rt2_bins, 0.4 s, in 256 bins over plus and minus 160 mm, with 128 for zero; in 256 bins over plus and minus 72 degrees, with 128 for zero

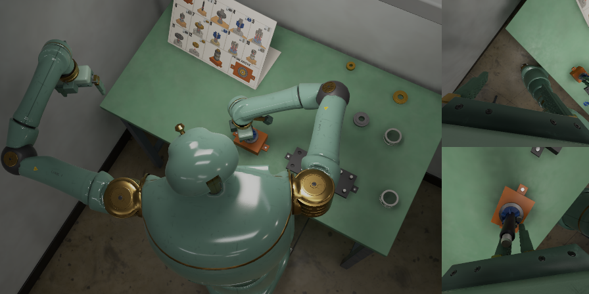R 354 -57 947, 1 0 -100, -98 -17 -1, 16. L 394 419 1250, 0 0 -100, 0 -100 0, 110. Base. Camera -265 -117 2548, 34 8 -94, 0 -100 -9

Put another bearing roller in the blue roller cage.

0 114 139 137 128 128 127 218 128 128 128 128 128 128 0 128 128 128
